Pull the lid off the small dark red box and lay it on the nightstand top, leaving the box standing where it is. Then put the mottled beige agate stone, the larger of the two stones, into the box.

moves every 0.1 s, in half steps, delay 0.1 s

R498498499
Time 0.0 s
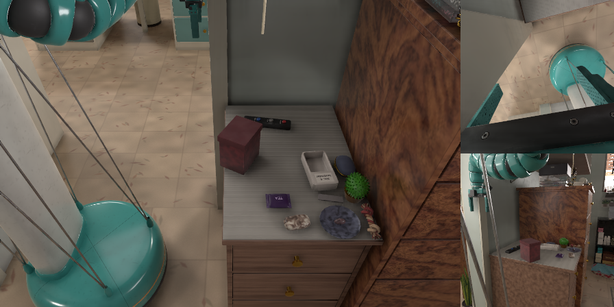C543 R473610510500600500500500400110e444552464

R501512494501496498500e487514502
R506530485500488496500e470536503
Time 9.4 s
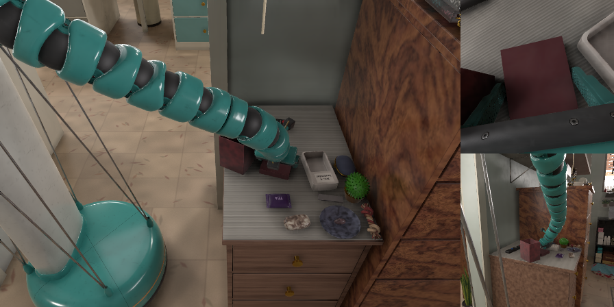C543 R536685438517583553595500470098e481598393

hold
hold
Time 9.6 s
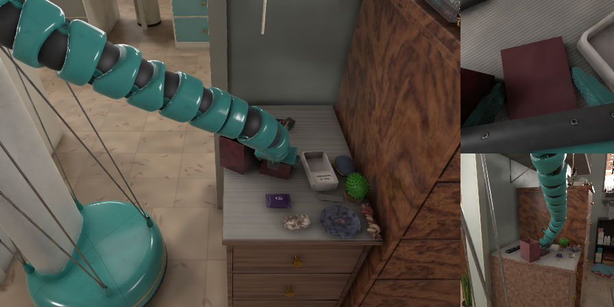C543 R536685438517583553595500470098e481598393

R496480500
R497462501
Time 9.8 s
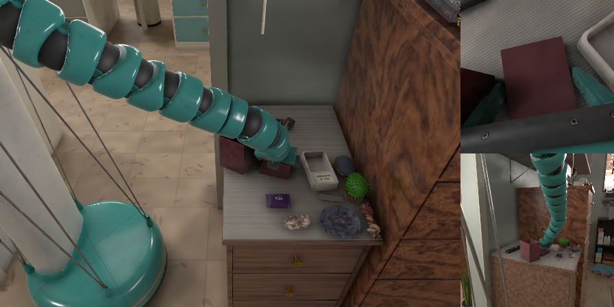C543 R536684438517583553595500470098e481598393

R499452490500504500495e485484478
R499456478499510502500e466500483
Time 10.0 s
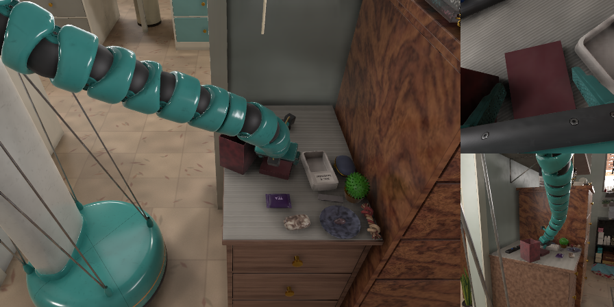C543 R536680438517583553595500469098e480596391

R501456466500516500500e451514492
R506454457501520498486e448518506
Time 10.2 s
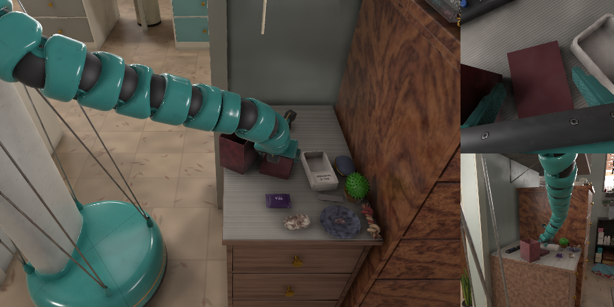C543 R536675435519583552594500465098e477595389

R506468439500532500500e446516510
R510482415497546501489e448510509
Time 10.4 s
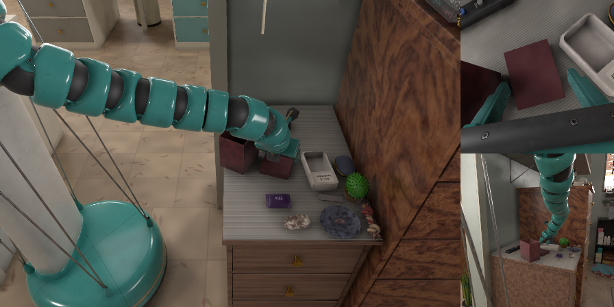C543 R536671431523583551591500458084e471597390

R517490396497560501500e451512516
R513502387496566502491
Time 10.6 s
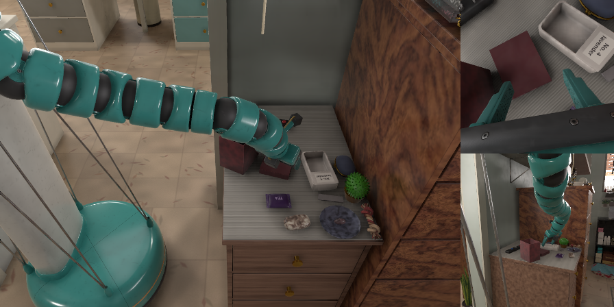C543 R538669421532584545581500442074e465599391

R509512381496568502500
R508516380496566502496
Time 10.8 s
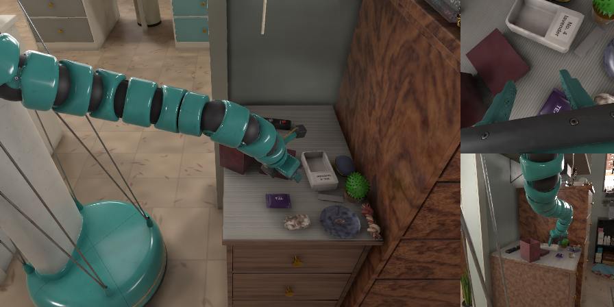C543 R539670409541584535565500424065e461600394

R508520382496560502500
R509518389496552502500
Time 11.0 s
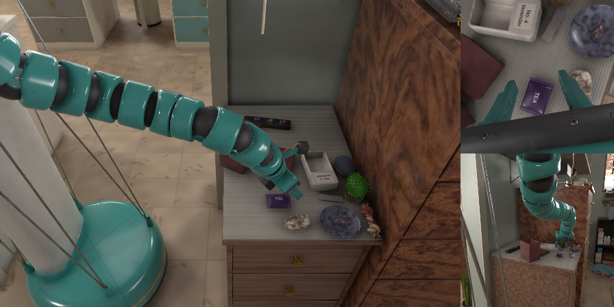C543 R540671396547585524545501411061e458603394

R504518414497538501500
R498512441497526501500
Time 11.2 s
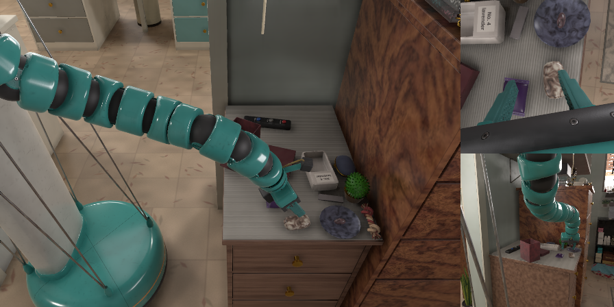C543 R541674385549586516530500404061e457605391

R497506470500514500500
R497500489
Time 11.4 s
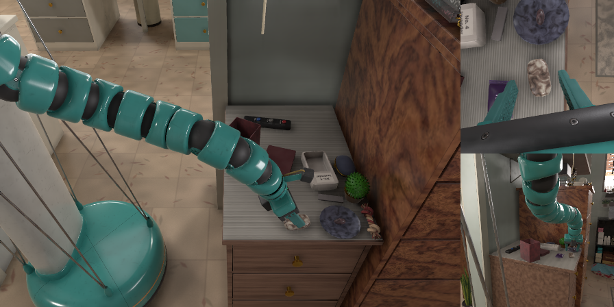C543 R541675380550586512522500402061e457606389

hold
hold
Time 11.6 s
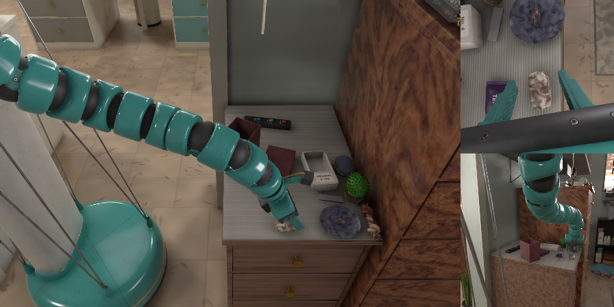C543 R541675379550586512521501402061e457606388

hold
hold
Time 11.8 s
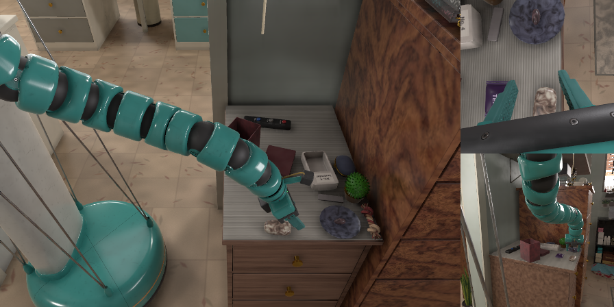C543 R541675379550586511521501402061e457606389

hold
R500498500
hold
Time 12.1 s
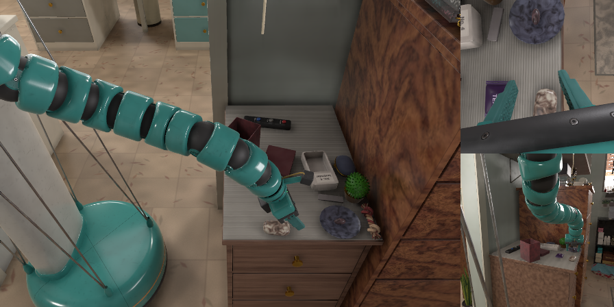C543 R541675379550586511521500402061e457606389

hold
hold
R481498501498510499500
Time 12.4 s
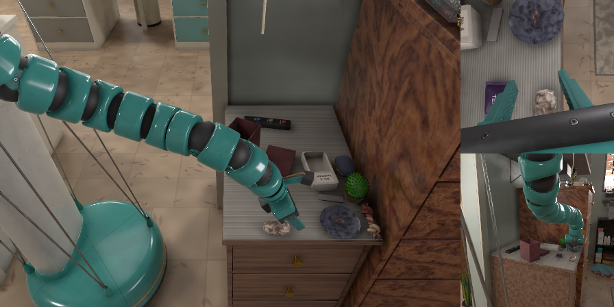C543 R541675379550586511521500402061e457606388

R463496497498522499500
R443498495500532500500
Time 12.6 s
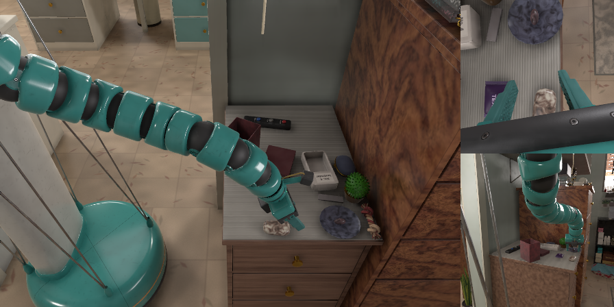C543 R540675379551586510519500402061e456607390

R434500490500536500500
R442500489499532502500
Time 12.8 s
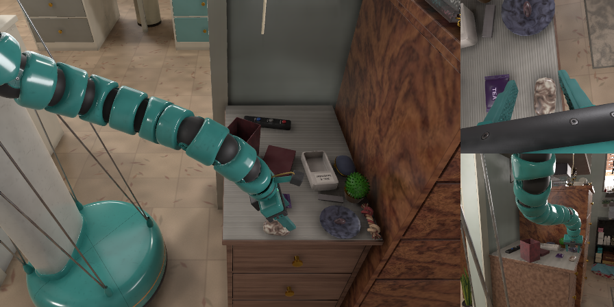C543 R534675378552585505508500400061e451608397

R457500494499522502500
R476500498499512502500
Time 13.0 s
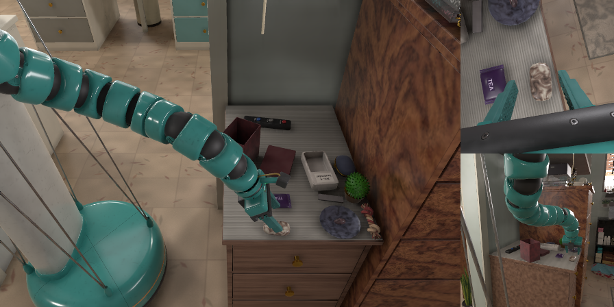C543 R528674376552586499496500400061e446608403

hold
R498498499498502499500
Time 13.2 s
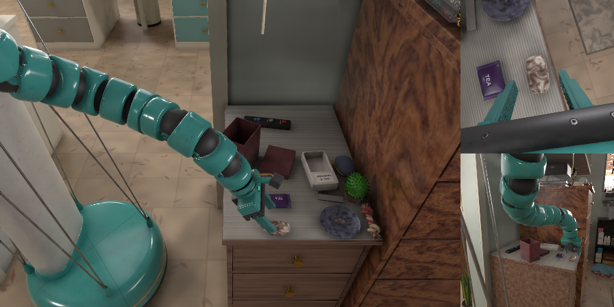C543 R525675376551586496492501400061e444608405

hold
hold
